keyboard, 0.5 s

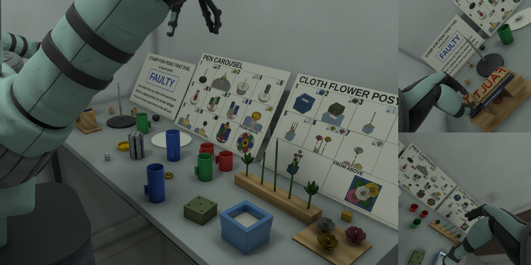R -14 98 768, 0 100 0, 87 0 49, 81, tips 13 -10 103, 18 89 104, 3 89 105. L -479 418 1354, 0 100 0, -78 0 -62, 9, tips 13 -24 104, 13 -53 105, 5 -38 53. Base. Camera 530, 0 39 92, 100 1 0

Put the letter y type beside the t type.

L> f9 x9
